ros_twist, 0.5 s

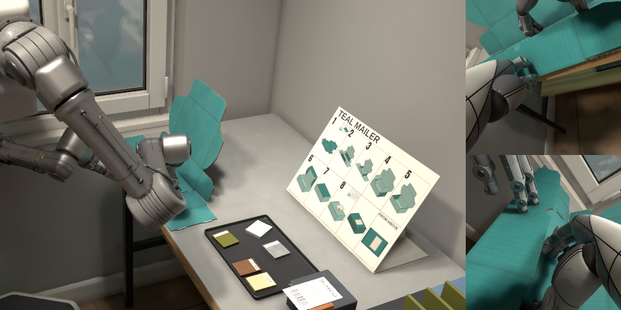R 501 -100 758, 25 -1 -97, 19 98 4, 77, tips 11 4 133, 23 97 135, 6 97 135, -11 98 131. L 330 -43 746, -2 -1 -100, -96 -27 2, 44, tips 30 -104 102, 28 -155 105, 5 -174 99, -19 -156 105. Base. Camera -361 -1423 1775, 55 67 -50, 80 -60 8

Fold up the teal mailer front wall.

right_twist: {linear: {x: 0.000, y: 0.000, z: 0.000}, angular: {x: 0.00, y: 0.00, z: 0.00}}
right_gripper: {position: 0.075}
right_thumb: {thumb_x: 0.000, thumb_y: 0.000, thumb_z: 0.000}
right_index: {index_x: 0.000, index_y: 0.000, index_z: 0.000}
right_middle: {middle_x: 0.000, middle_y: 0.000, middle_z: 0.000}
right_ring: {ring_x: 0.000, ring_y: 0.000, ring_z: 0.000}
left_twist: {linear: {x: 0.004, y: 0.001, z: 0.037}, angular: {x: 0.00, y: 0.00, z: 0.00}}
left_gripper: {position: 0.035}
left_thumb: {thumb_x: 0.000, thumb_y: 0.000, thumb_z: 0.000}
left_index: {index_x: 0.003, index_y: -0.002, index_z: -0.003}
left_middle: {middle_x: 0.001, middle_y: 0.012, middle_z: 0.011}
left_ring: {ring_x: 0.000, ring_y: 0.000, ring_z: 0.000}
cmd_vel: {linear: {x: 0.000, y: 0.000}, angular: {z: 0.000}}
